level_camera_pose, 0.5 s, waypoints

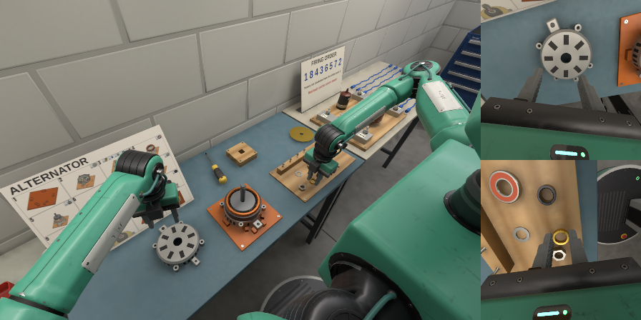R 290 665 556, 0 100 0, 64 0 -77, 25. L -205 551 312, 0 100 -1, 96 0 28, 56. Base. Camera 700, 1 71 70, 100 -1 0
R572666389500600500564500423025 L449638328500600499596500528056 B500500500

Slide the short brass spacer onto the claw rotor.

R561639384500600500564500423000
